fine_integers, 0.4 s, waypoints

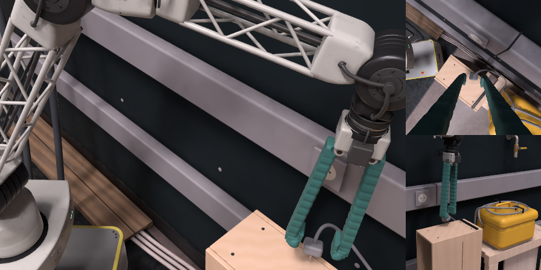R 871 -248 893, -8 2 -100, 96 -26 -9, 62. Camera 655 -815 1636, -2 77 -64, 100 3 0
87102,-24831,89309,-24356,-18706,776,6225

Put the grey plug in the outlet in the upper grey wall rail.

87160,-24037,87403,-24383,-18637,705,5283
